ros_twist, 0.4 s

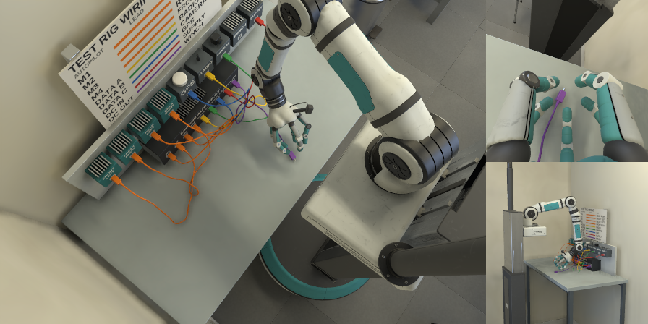R 303 -26 919, -71 26 -66, 52 82 -24, 52, tips 0 -34 147, 33 -11 147, 20 28 147, -20 28 146, -32 -10 146. Base. Camera 192 420 2126, 16 -24 -96, -79 -61 2

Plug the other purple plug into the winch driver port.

twist: {linear: {x: -0.023, y: 0.031, z: -0.066}, angular: {x: 0.00, y: 0.00, z: 0.00}}
gripper: {position: 0.052}
thumb: {thumb_x: 0.000, thumb_y: 0.000, thumb_z: 0.000}
index: {index_x: 0.000, index_y: 0.000, index_z: 0.000}
middle: {middle_x: 0.000, middle_y: 0.000, middle_z: 0.000}
ring: {ring_x: 0.000, ring_y: 0.000, ring_z: 0.000}
little: {little_x: 0.000, little_y: 0.000, little_z: 0.000}
cmd_vel: {linear: {x: 0.000, y: 0.000}, angular: {z: 0.000}}
